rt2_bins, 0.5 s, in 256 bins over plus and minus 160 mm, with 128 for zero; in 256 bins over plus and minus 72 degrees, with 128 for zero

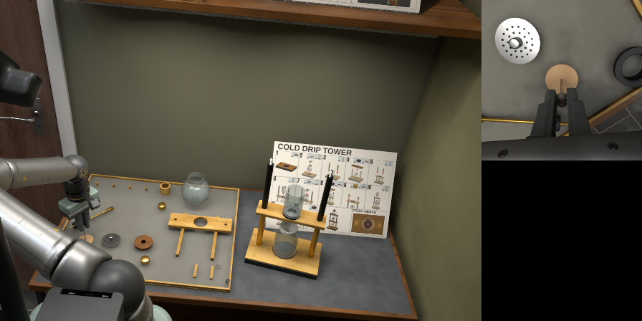R 479 234 861, 0 -1 -100, -82 57 -1, 11. Base. Camera -553 -210 1910, 81 -2 -59, 4 -100 8

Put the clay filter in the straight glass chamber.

0 125 113 173 128 128 128 255 128 128 128
